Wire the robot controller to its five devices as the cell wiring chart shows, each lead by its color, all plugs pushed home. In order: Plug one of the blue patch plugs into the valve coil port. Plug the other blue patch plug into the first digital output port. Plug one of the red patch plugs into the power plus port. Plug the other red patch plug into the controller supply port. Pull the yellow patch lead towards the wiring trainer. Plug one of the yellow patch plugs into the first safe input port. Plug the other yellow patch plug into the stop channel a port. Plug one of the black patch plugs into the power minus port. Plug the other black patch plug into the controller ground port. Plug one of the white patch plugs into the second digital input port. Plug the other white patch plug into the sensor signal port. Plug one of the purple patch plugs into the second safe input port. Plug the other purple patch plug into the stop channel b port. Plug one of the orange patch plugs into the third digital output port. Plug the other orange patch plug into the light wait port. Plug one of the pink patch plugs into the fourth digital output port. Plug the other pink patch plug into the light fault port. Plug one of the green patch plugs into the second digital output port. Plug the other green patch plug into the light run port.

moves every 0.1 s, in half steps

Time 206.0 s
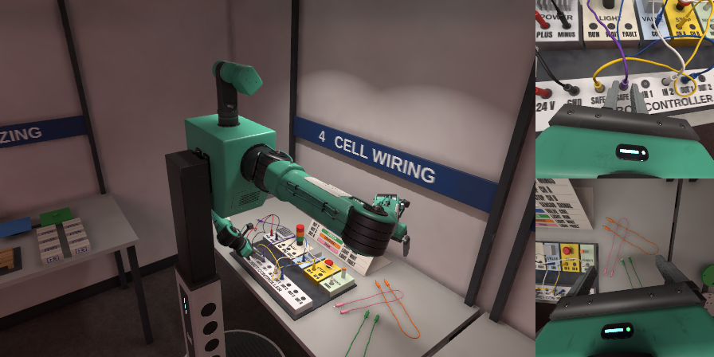C525 R606691515524594525572500431110e553612422 L489756588567571523533500405027e422699662

L433428491502500501500e464490507
L421436531506502506500e451468537
L415454576511504512500e445442567
L420470605518506524500e448424581
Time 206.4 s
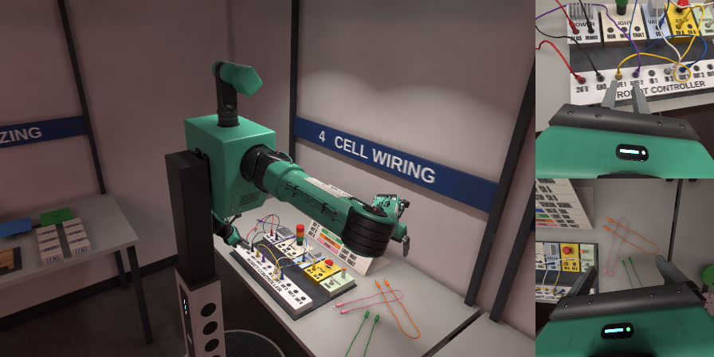C525 R606691515524594526572500431110e553612422 L475743592565572524531503405027e412692670

L423480617523510535500e456416579
L433488621527514542500e470414576
L447494618530516549500e484420566
L467498613529520558500e505432557
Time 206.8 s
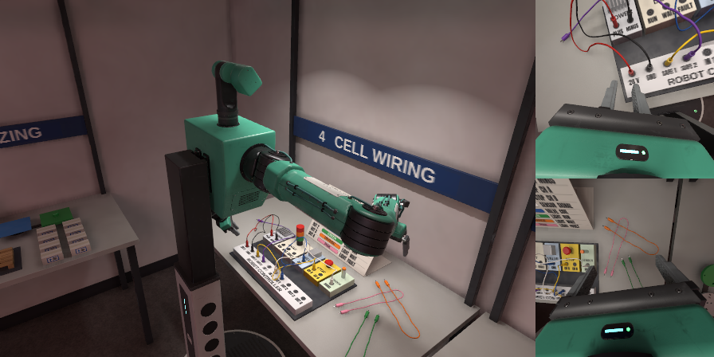C525 R606691515524594525572500431110e553612422 L459739620543584534516531406027e405673687

L487502602525522563500e527450545
L509510590522522563500e550474534
L526516583517524564500e567486526
L546518579511524566500e585494521
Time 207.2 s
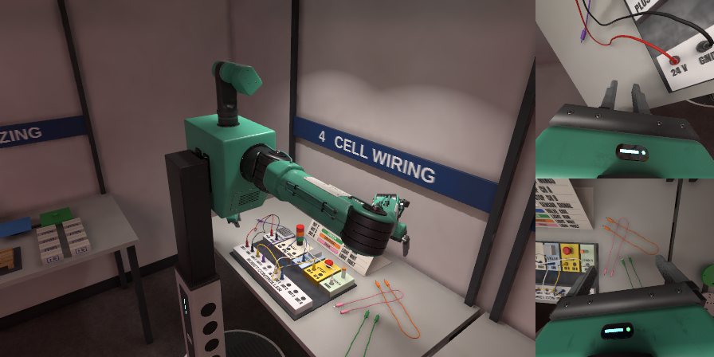C525 R606691515524594525572500431110e553612422 L460742641509589544481545413027e414666695

L561520582507524568500e597496517
L573524585503522567500e601496511
L578526591499520567500e602494506
L578528596494518559500e595494502
